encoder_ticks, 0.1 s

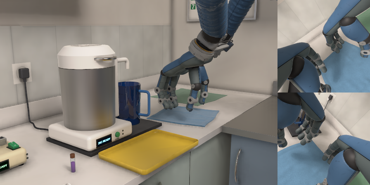R joints 121 6 -25 79 78 -45 -107, 798 -439 61, 0 0 -100, 85 53 0, 91, tips 27 17 198, 37 134 200, 7 133 199, -22 134 194. L joints 105 -22 58 57 -96 -58 84, 743 -291 78, 0 0 -100, -100 4 0, 46, tips 26 -39 198, 37 -110 200, 7 -111 199, -22 -111 194. Torso joints 310. Camera 144 712 371, 61 -76 -21, -78 -63 -1
3428,2117,1761,2949,2938,1538,831,91,27,17,198,37,134,200,7,133,199,-22,134,194,3244,1800,2710,2692,953,1383,3004,46,26,-39,198,37,-110,200,7,-111,199,-22,-111,194,310

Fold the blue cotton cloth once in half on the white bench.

3417,2133,1741,2925,2943,1550,876,72,27,28,198,37,123,200,7,121,199,-22,122,194,3151,1787,2796,2582,863,1343,2934,46,27,-38,198,37,-110,199,7,-111,199,-22,-111,194,310
